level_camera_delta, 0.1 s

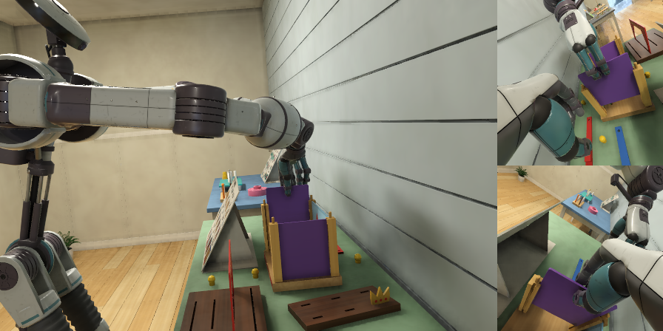R 114 250 1369, -4 100 5, -4 -5 100, 0, tips 21 48 153, 30 67 154, 6 68 154. L 169 249 1530, 4 99 -13, -35 14 93, 44, tips 21 -25 153, 29 -90 154, 6 -90 154. Base. Camera 1252, -1 11 99, 100 9 0

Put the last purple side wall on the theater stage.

R500505500t502512496i499492497m500496498 L500500500500500500499t500500500i500501500 B500500500
